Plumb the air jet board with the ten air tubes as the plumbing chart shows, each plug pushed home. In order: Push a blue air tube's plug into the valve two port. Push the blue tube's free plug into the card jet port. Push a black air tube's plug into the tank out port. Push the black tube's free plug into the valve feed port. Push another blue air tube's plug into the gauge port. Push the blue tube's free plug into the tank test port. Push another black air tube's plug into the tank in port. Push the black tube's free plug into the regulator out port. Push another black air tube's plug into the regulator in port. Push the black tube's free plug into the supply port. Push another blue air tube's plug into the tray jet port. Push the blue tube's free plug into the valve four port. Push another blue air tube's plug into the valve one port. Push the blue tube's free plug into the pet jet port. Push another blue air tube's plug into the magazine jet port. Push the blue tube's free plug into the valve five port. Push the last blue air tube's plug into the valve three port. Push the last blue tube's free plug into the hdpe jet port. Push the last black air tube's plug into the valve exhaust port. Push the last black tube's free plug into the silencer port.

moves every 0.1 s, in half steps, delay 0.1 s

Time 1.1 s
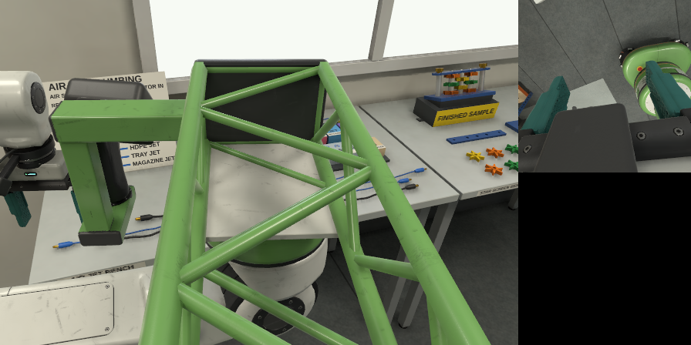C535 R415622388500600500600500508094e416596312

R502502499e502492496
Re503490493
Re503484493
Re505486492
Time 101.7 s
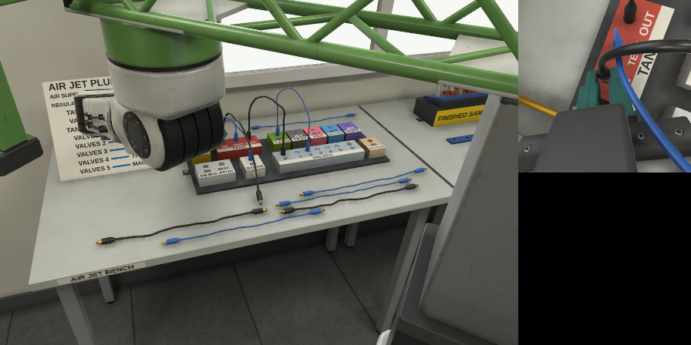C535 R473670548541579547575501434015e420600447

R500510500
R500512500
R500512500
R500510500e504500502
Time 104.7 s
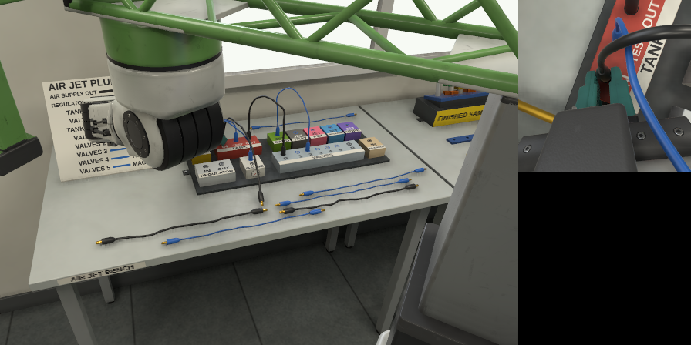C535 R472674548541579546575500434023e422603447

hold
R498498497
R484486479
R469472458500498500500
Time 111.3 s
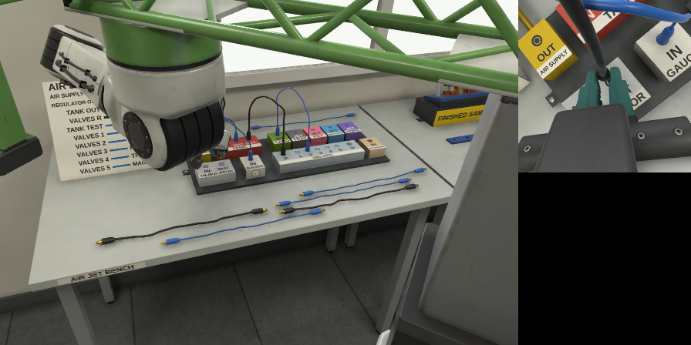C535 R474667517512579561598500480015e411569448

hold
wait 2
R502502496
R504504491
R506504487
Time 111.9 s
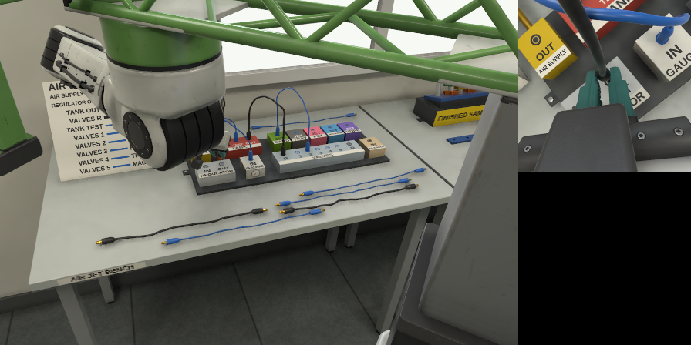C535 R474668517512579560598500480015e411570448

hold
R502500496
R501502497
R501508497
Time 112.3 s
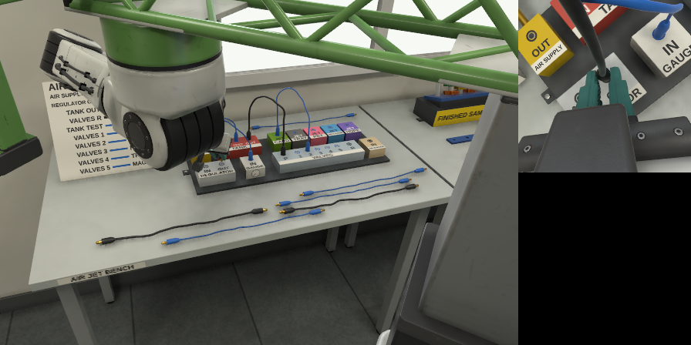C535 R475668515512579560598500480015e411571447

R502512499
R500512500e505504504
R501512497
R501512497
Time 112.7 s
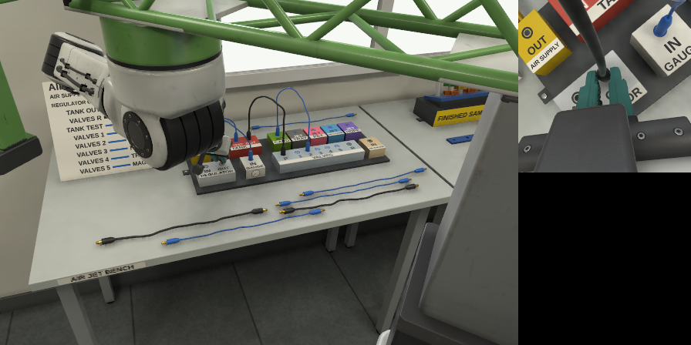C535 R475671515512579560598500480015e411572448

R501512497
R501512494
R503514493
R504516495
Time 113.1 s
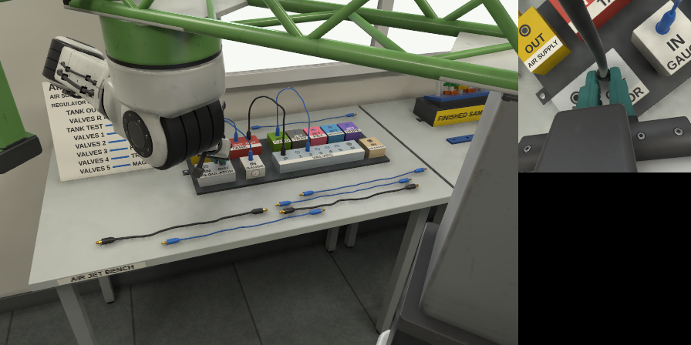C535 R475673515511578561598501481015e411574447

R502516496
R502520496
R501522494
R501524494
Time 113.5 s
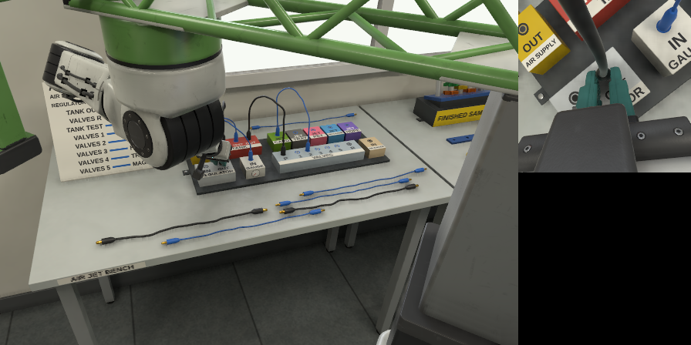C535 R475674515512577562598501480015e411576447

R503526493
R506526494
R500500500500500500500
hold
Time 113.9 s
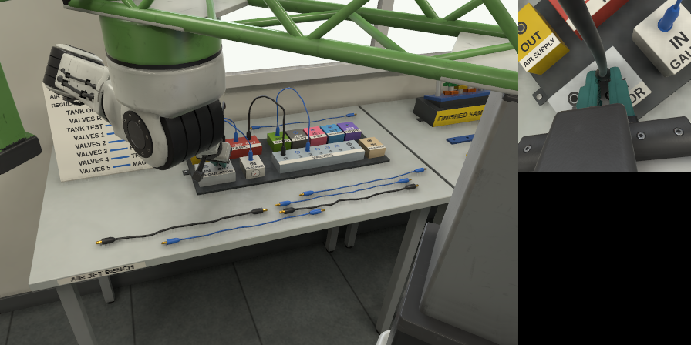C535 R475675515512577562598501481015e411577446

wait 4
R500498500
R499498498
hold
hold
R499498498500500500514
R499498498500500500508
hold
hold
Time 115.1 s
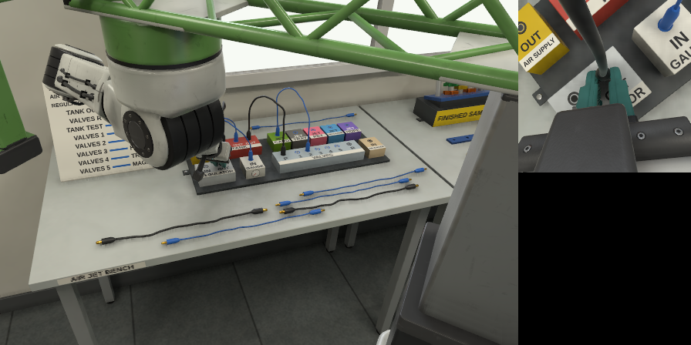C535 R475675515512578562598500480015e411577446

hold
R500498500
R498490485
R492476453e472486475
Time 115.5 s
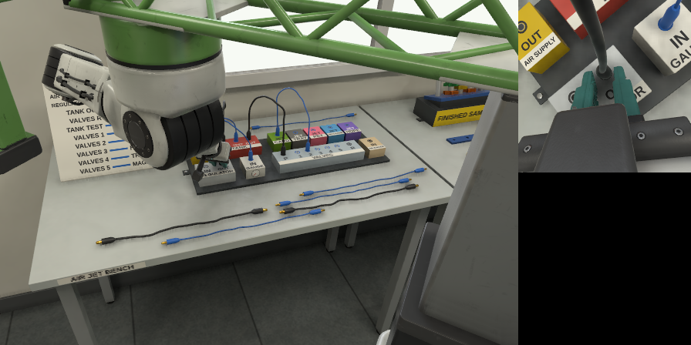C535 R474674515512578562598501481023e410577445

R487466423498496501500e460478464
R484462404492490503500e462474462
R484466396484478501504e471478469
R485474394473466503500e483482485
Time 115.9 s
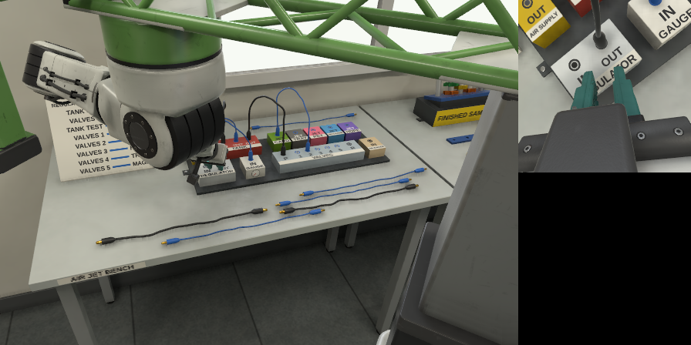C535 R472667498508580560599501485023e402572438

R486484403465456501500e499490498
R486494419461450499500e503498505
R488498436459448495500e505508504
R490502447459448491500e499510498
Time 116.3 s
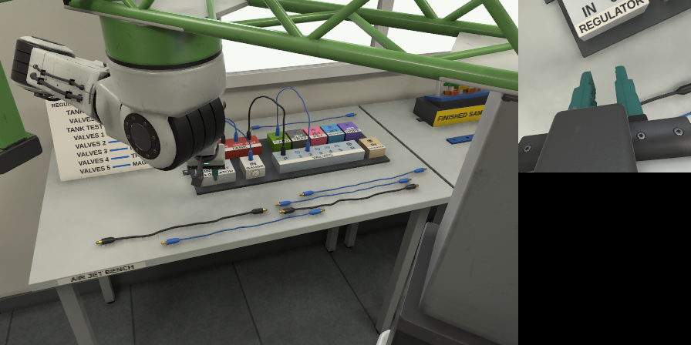C535 R469665479493592539599500517027e402571437

R497502457458446486500
R505504466460446482500
R516504476463446479500
R521504484466448476500e496540486
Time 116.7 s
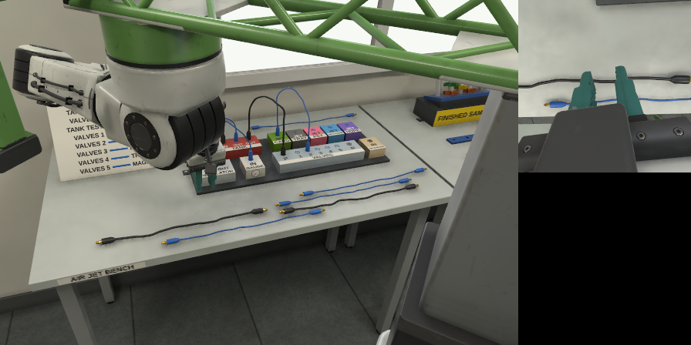C535 R468665471495600508585500553027e400577435

R531504492470448474504
R540504500472448470500
R545506504474448467500
R545508507478448464500e494564464
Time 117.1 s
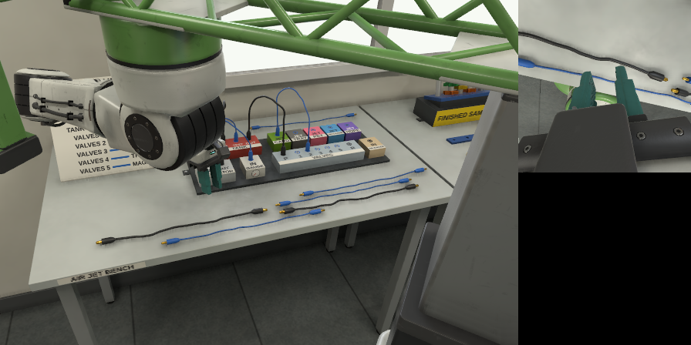C535 R475666470516598488558501581027e400589431

R546510506484448463500
R549514507487448461500
R550518504489448460500
R549522502493448459500
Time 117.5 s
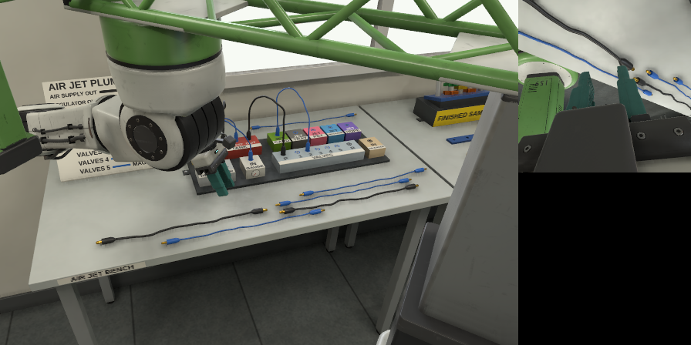C535 R485669471547587488524500597031e399605419

R549524500498448459500e509588409
R554524496500448460500
R552530500504454465500
R545538504505464473500
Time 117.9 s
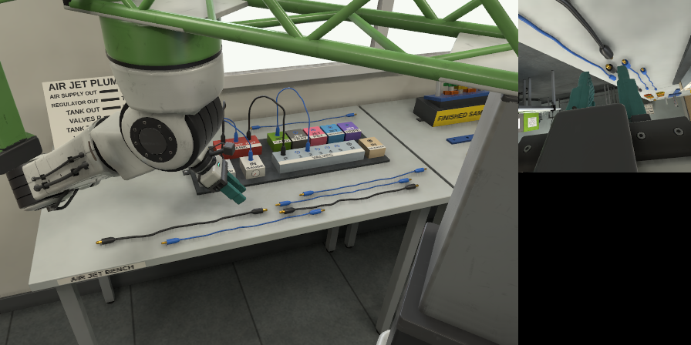C535 R496674471571570509487501599031e404624400

R531534504504478483500
R514518500
R503504501502498499500
hold
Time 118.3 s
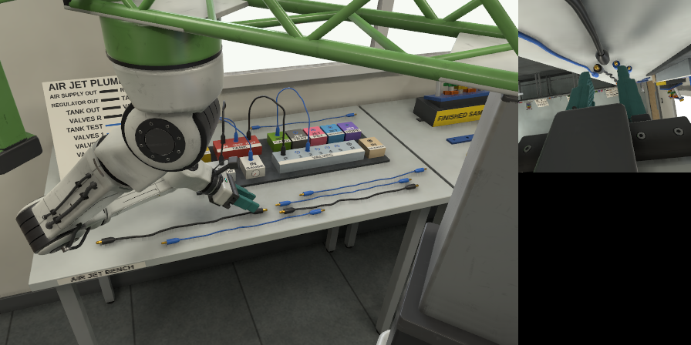C535 R501679472576562521473500596031e408630394

hold
R506512501500502500492
R512526504
R517530504
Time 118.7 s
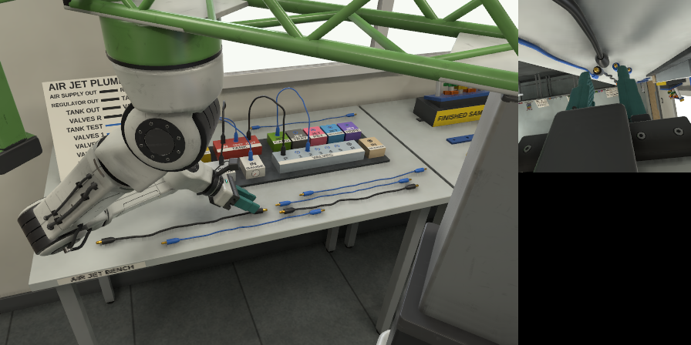C535 R502682472576562520474500597031e410632395

R514526503
R508516502
R503506501500500500477
hold
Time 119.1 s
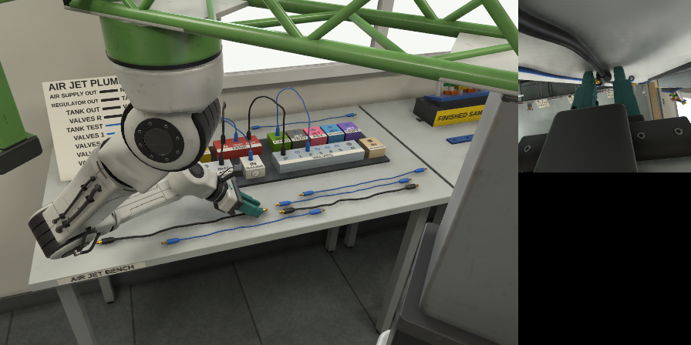C535 R504686473576562520474500597016e412634395

hold
hold
R498496501499500503500
R492476505497500514500e472460539
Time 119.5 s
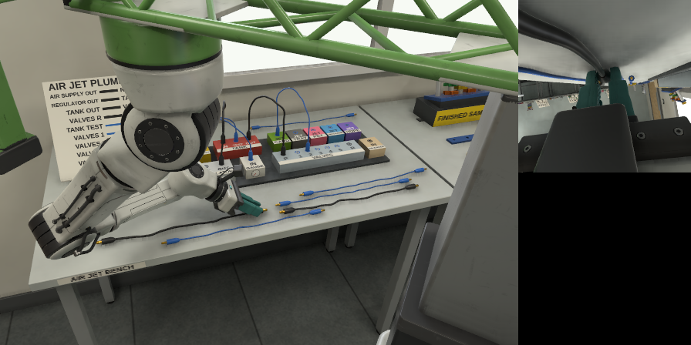C535 R504685473576562520474500597015e412634395

R480456510492500529500e456428573
R472450515487502544500e458404605
R465454520485502555500e476394626
R462458526485500562500e498390636
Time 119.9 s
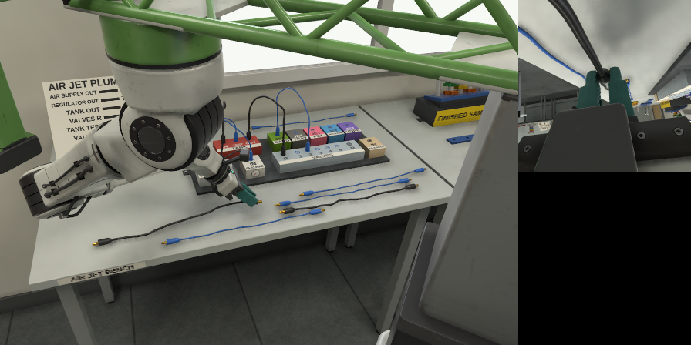C535 R499676476555582514475501597015e404616415

R463460528485498562500e524394636
R463464528485500562500e543400629
R464468525483500563500e560410618
R463472524483500563500e575420607
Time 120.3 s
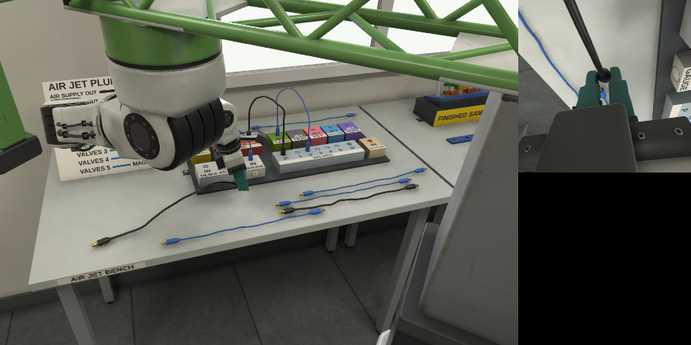C535 R491669482514599503474500597015e411595441

R463476524483500563500e586430595
R462478526483500563500e592444582
R464480525483500563500e603458572
R463484528485506562500e602466561
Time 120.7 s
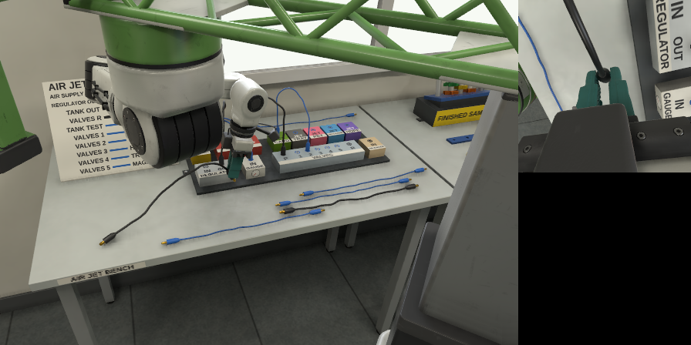C535 R483664487470595492474500597015e430583459

R463484531487516558500e594472547
R463488535492532543500e567472531
R467494537497550528500
R469498536499560513500
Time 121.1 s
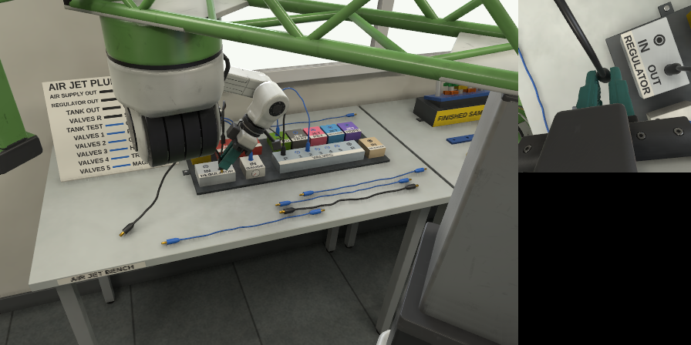C535 R476661495440580498496500600015e444576466

R473500536500562504500
R471502537500562500500e469462491
R471504540500564500500e464462487
R463506547500562500500e454466484
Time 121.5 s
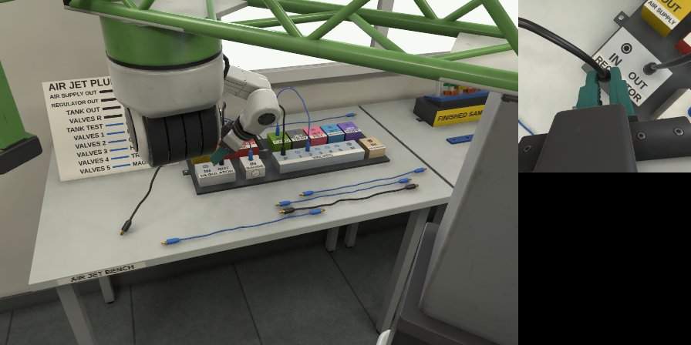C535 R470662503444579525541500591015e438569465

R459512552500556500500e455474481
R468528544500538500500
R483536530500518500500
R496534512500506500500
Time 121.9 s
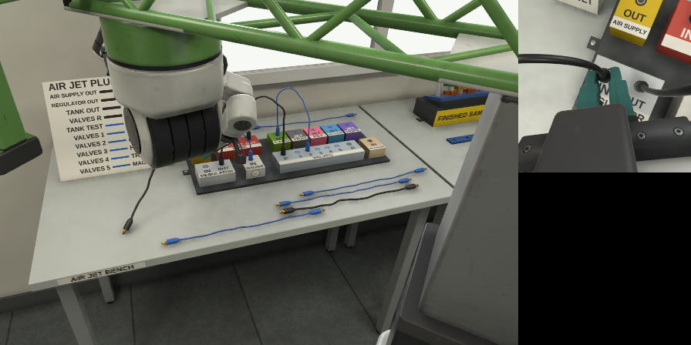C535 R464667512453579540565500576015e432569462

R499512503500502500500
hold
hold
hold
